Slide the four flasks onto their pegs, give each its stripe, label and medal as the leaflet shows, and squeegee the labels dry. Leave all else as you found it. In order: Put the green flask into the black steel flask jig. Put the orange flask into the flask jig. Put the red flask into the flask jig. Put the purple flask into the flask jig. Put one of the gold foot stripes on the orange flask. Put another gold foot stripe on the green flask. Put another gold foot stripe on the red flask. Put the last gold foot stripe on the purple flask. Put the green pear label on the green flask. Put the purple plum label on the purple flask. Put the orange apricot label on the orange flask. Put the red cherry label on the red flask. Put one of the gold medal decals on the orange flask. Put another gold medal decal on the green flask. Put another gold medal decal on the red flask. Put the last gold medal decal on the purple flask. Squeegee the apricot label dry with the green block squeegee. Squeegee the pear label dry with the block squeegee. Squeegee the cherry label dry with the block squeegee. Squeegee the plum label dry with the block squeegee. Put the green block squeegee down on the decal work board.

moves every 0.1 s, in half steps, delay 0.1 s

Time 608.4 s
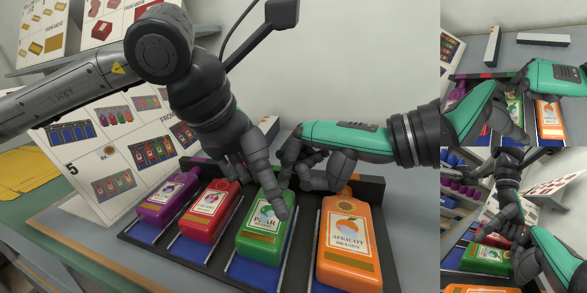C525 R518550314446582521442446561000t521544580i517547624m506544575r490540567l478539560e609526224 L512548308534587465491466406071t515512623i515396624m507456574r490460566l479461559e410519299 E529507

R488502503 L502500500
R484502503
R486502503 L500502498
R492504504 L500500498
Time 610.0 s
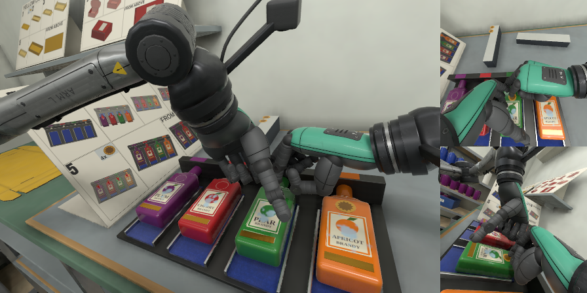C525 R515553316446582521442446561000t521544580i517548624m506544575r490540567l478539560e607526227 L513548308534587465491466406071t515512623i515396624m507456574r490460566l479461559e410519299 E529507

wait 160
R500500498 L500496504t500495501i500501500
L500492508i500502501
R498502496 L497488512t500490503i500507502m500500499r500500499l500500499
L497484514t500498500i500501500m500500501r500499500l500500501
R498500496 L499482512t500495501i500503501m499500500r500499500l501500500
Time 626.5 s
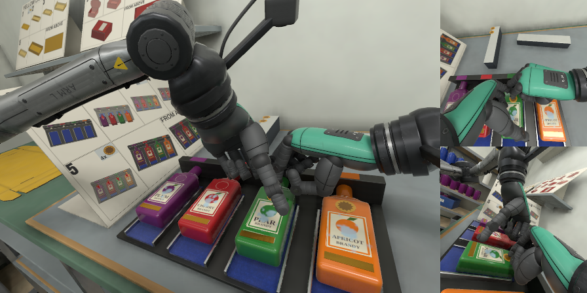C525 R515553316446582521442446561000t521544580i517548624m506544575r490540567l478539560e608526226 L512547309534587465491466407063t515506624i515400625m507456574r490460566l479461559e411518299 E529507

L502484508t500491501i500507501m500500498r500500498l500500498
R500502498 L500488506t500502500i500499500m500501500r500501500l501500500
R500502500500500498500 L500490504m500500501l500500501
L500492502i501495499
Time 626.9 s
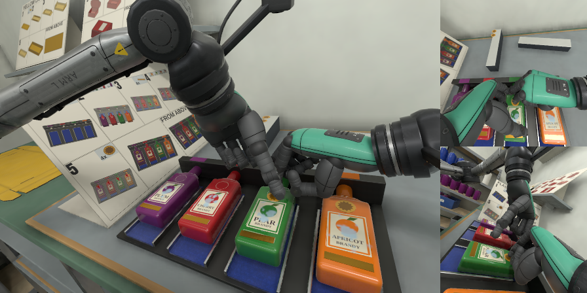C525 R515553315446581521442446560000t521544580i517548624m506544575r490540567l478539560e608526226 L512544311534587465491465407054t515499626i514405627m506456573r490460565l479461558e411518300 E529507

Rm500499499 Lt500502499i501498499
hold
L500500500i501499499
Li502498499
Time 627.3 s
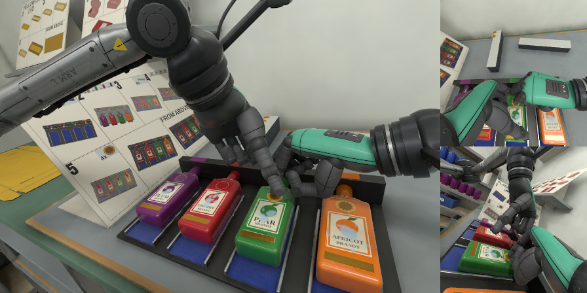C525 R515553316447582521441446560000t521544580i517548624m506543574r490540567l478539560e608526226 L512543312534587465491466407062t515505625i514401626m506456574r490460566l479461560e412518300 E529507

L494498502i502498498
Rm500501501 L488498501
L484496503i500498498
L484494505i499499500
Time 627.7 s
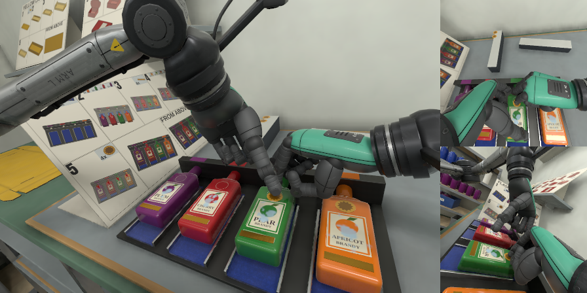C525 R515553316447582521441446560000t521544580i517548624m506543574r490540567l478539560e608526226 L511543312534587465491466406062t515506624i516401625m506456574r490460566l479461560e410518299 E529507

L486490507
R500500500 L488490505i499501501
R498502500 L490492504
L494494502
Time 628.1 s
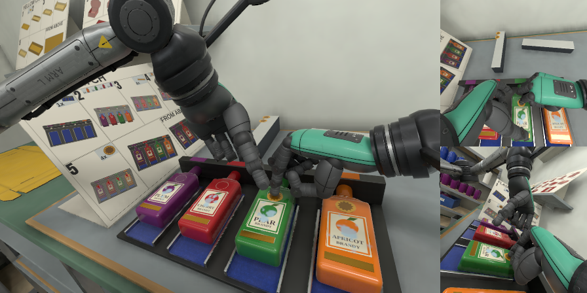C525 R515553316447582521441446561000t521544581i517548624m506544575r490540567l478539560e608526226 L508542314535587465491466406063t515506624i515400625m506456574r490460566l479461560e408519298 E529507

L498496500
R500500500
R500500502
hold
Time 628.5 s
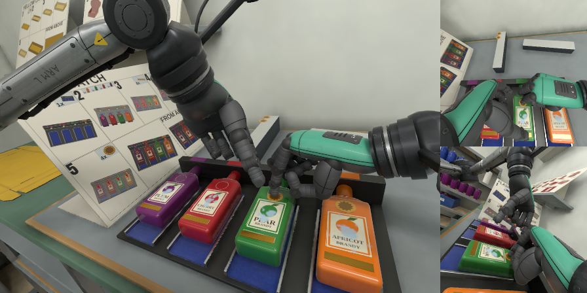C525 R515554316447582521441446561000t521544580i517548624m506544575r490540567l478539560e607526226 L507541314534587465491466406062t515506624i515400625m506456574r490460566l479461560e408519298 E529507

hold
R502498502
hold
R500500500
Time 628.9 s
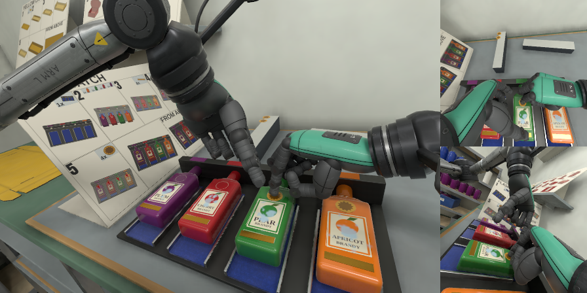C525 R515554316447582521441446561000t521544581i517548624m506544575r490540567l478539560e607526227 L507541314534587465491466406062t515506624i515400625m506456574r490460566l479461560e408519298 E529507

hold
hold
Ri499504502
hold
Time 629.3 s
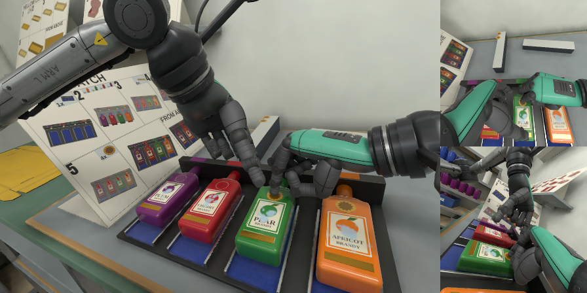C525 R515554316447582521441446561000t521544581i517548624m506544575r490540567l478539560e607526227 L507541314534587465491466406062t515506624i515400625m506456574r490460566l479461560e408519298 E529507

Ri500499500
R500500502
hold
R500498502
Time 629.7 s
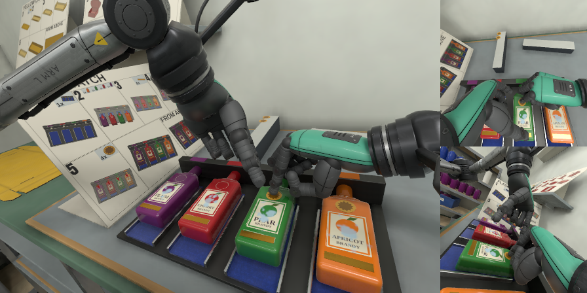C525 R515554317447582521441446561000t521544581i517549625m506544575r490540567l478539560e607526227 L507541314534587465491466406062t515506624i515400625m506456574r490460566l479461560e408519298 E529507

hold
R500500502
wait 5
R502498500
hold
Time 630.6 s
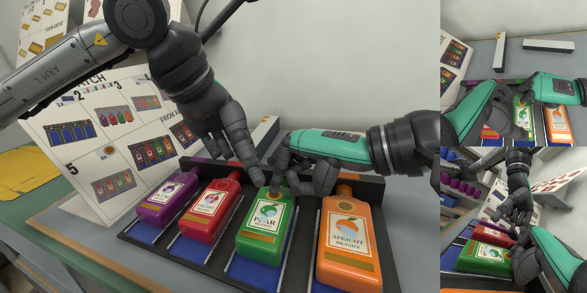C525 R515554317447582521441446561000t521544581i517548625m506544575r490540567l478539560e607526227 L507541314534587465491466406062t515506624i515400625m506456574r490460566l479461560e408519298 E529507

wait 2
R500500500
R502502500
hold
R502500502
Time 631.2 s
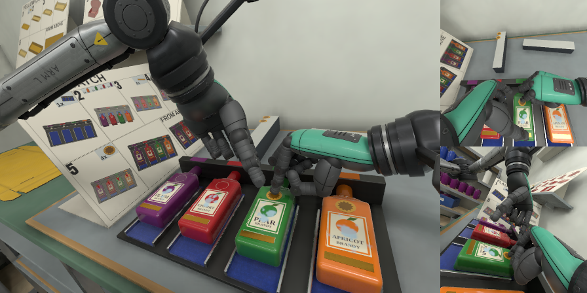C525 R516554317447582521441446560000t521544581i517548625m506544575r490540567l478539560e607527227 L507541314534587465491466406062t515506624i515400625m506456574r490460566l479461560e408519298 E529507

hold
R500500502
R502500502
hold
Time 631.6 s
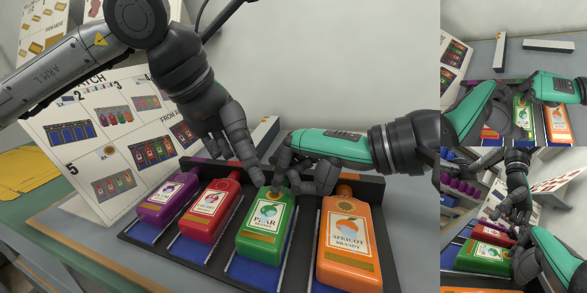C525 R516554318447582521441446560000t521544581i517548625m506544575r490540567l478539560e607527227 L507541314534587465491466406062t515506624i515400625m506456574r490460566l479461560e408519298 E529507

hold
hold
R498496500
R498494498
R496494496
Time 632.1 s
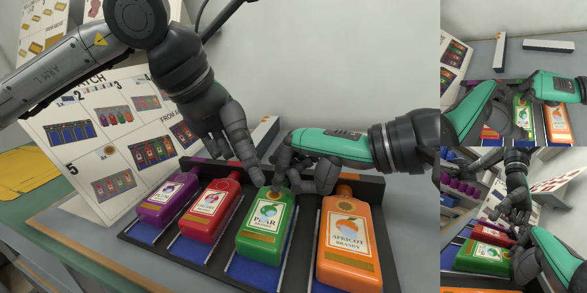C525 R516554318447582521441446561000t521544580i517548625m506544575r490540567l478539560e607527227 L507541314534587465491466406062t515506624i515400625m506456574r490460566l479461560e408519298 E529507

R494496492
R494500494
R496504496
R498508496
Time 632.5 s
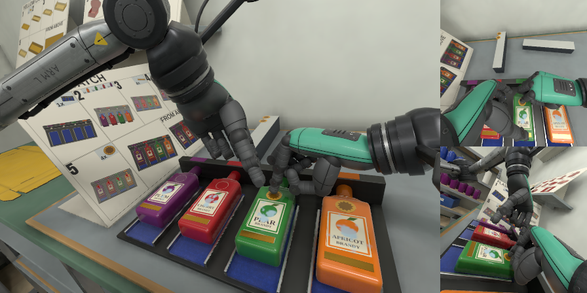C525 R515553317447582521441446561000t521544581i517548625m506544575r490540567l478539560e607526227 L507541314534587465491466406062t515506624i515400625m506456574r490460566l479461560e408519298 E529507

R500510498
R502508500
R502510500
R500512502
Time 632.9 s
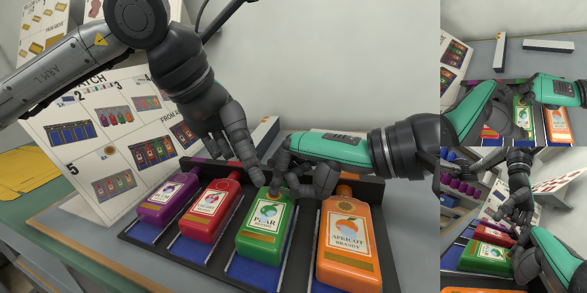C524 R515554317447582521441446560000t521544581i517549625m506544575r490540567l478539560e607527227 L507541314534587465491466406062t515506624i515400625m506456574r490460566l479461560e408519298 E529507

R500512502
Ri500498499
Ri500497499
hold
Ri500498499
Ri501496499
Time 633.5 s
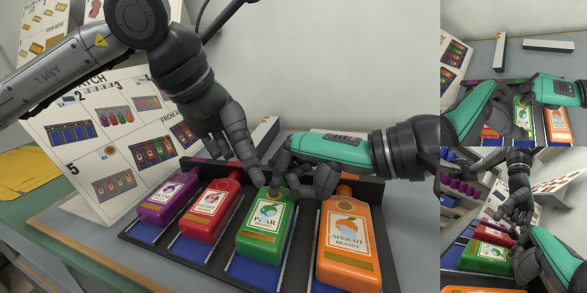C524 R515555317446582522442446560000t521544580i517550625m506544575r490540567l478539560e608527227 L507541314534587465491466406062t515506624i515400625m506456574r490460566l479461560e408519299 E529507

hold
Ri500497499
R498512502i500495498
hold
